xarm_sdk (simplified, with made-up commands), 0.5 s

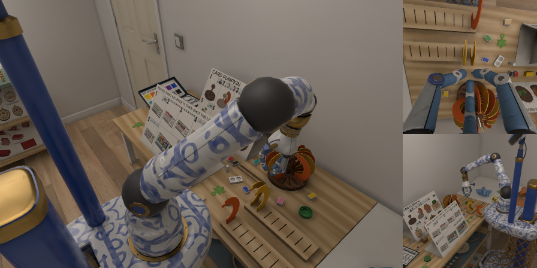R 470 -28 185, -23 12 -97, 45 90 0, 15, tips 0 -15 146, 13 7 146, -13 8 146. Base. Camera -58 -426 821, 44 67 -60, 80 -59 -6
arm.set_servo_cartesian([470.0, -28.1, 184.6, 180.0, -15.1, 153.6])
arm.set_gripper_position(87)
arm.move_thumb(0.0, -15.3, 146.3)
arm.move_index(13.4, 7.4, 146.1)
arm.move_middle(-13.2, 7.7, 146.1)
base.move(0.0, 0.0, 0.0)

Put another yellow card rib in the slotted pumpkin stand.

arm.set_servo_cartesian([457.4, -33.4, 175.7, 179.8, -15.1, 173.6])
arm.set_gripper_position(88)
arm.move_index(13.5, 7.4, 146.1)
arm.move_middle(-12.4, 8.0, 146.2)
base.move(0.1, 0.1, 0.0)
